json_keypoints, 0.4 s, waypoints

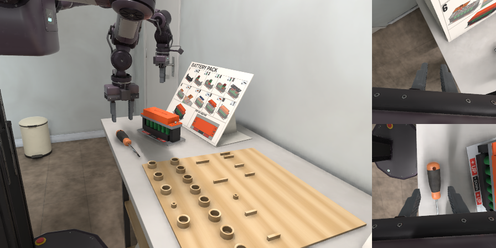R 333 -7 96, -2 5 -100, 95 30 0, 50. L 540 340 171, 0 0 -100, -37 -93 0, 23. Base. Camera 326 -893 389, 26 91 -34, 97 -26 5
{"right": {"points": [335.4, -13.6, 216.0, 299.6, -17.7, 96.2, 366.9, 3.2, 96.1]}, "left": {"points": [540.0, 340.4, 291.5, 531.9, 320.2, 171.6, 547.8, 359.9, 171.4]}, "base": [0.0, 0.0, 0.000]}

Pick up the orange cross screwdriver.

{"right": {"points": [335.0, -13.3, 187.5, 299.1, -17.5, 67.8, 366.3, 3.6, 67.6]}, "left": {"points": [540.2, 340.1, 291.4, 532.0, 319.9, 171.4, 548.0, 359.7, 171.3]}, "base": [0.1, 0.0, 0.000]}
